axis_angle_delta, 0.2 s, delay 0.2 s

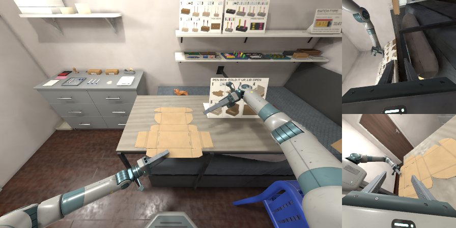R 645 -218 189, -37 88 -29, 62 0 -79, 90. L 471 25 -1, 53 -85 0, 0 0 -100, 35. Base. Head 0 43. Camera 138 0 640, 73 0 -68, 0 -100 0

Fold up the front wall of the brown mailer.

right position: 0.0 0.0 0.0
left position: 0.0 0.0 0.0; gripper: 0.0
base: 0.0 0.0 0.0
head: -0.1 0.0
